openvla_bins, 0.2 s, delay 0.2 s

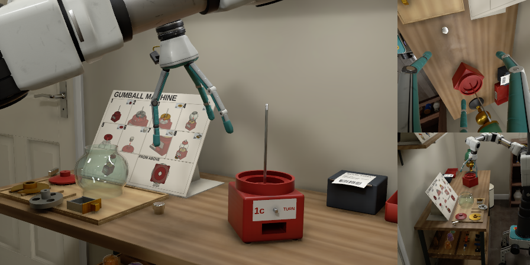R 0 -9 1004, 27 94 23, 94 -30 13, 175, tips 0 -96 200, 84 49 200, -84 48 200. Base. Camera 359, 0 -99 -15

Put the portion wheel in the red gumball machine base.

128 128 128 128 128 128 255 128 128 128 128 128 128 128 128 128 123 174 128
